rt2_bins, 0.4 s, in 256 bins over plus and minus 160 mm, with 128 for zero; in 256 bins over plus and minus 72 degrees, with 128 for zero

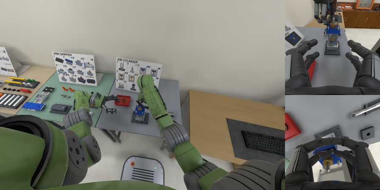R 499 51 151, 0 -1 -100, -36 -93 1, 0, tips 18 -5 129, 18 4 129, -18 11 131, -18 -12 131. L 461 259 159, 0 -97 -26, -100 0 0, 72, tips 18 44 147, 18 -44 147, -18 -43 147, -18 44 146. Base. Camera 107 13 826, 58 8 -81, 14 -99 0

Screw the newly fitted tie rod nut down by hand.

0 121 122 127 128 128 58 255 128 128 128 128 128 128 128 128 128 128 128 128 128 128 128 128 128 128 110 128 128 128 128 128 128 128 128 128 128 128 128 128 128 128
